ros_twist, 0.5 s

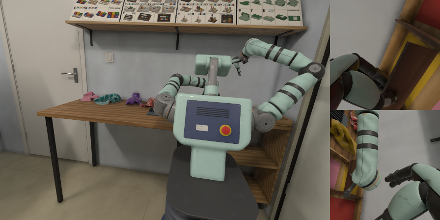R 456 -154 1134, 46 -16 -87, 57 81 15, 81, tips 13 -10 103, 18 89 104, 3 90 105. L 681 0 885, 10 42 -90, -99 -3 -12, 1, tips 13 -30 104, 18 -44 106, 4 -45 105. Base. Camera -656 111 1158, 95 13 -27, 15 -99 6

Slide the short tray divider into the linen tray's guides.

right_twist: {linear: {x: 0.000, y: 0.000, z: 0.000}, angular: {x: 0.00, y: 0.00, z: 0.00}}
right_gripper: {position: 0.081}
right_thumb: {thumb_x: 0.000, thumb_y: 0.000, thumb_z: 0.000}
right_index: {index_x: 0.000, index_y: 0.000, index_z: 0.000}
right_middle: {middle_x: 0.000, middle_y: 0.000, middle_z: 0.000}
left_twist: {linear: {x: 0.001, y: 0.000, z: -0.010}, angular: {x: 0.00, y: 0.00, z: 0.00}}
left_gripper: {position: 0.000}
left_thumb: {thumb_x: 0.000, thumb_y: 0.000, thumb_z: 0.000}
left_index: {index_x: 0.000, index_y: 0.000, index_z: 0.000}
left_middle: {middle_x: 0.000, middle_y: 0.000, middle_z: 0.000}
cmd_vel: {linear: {x: 0.000, y: 0.000}, angular: {z: 0.000}}
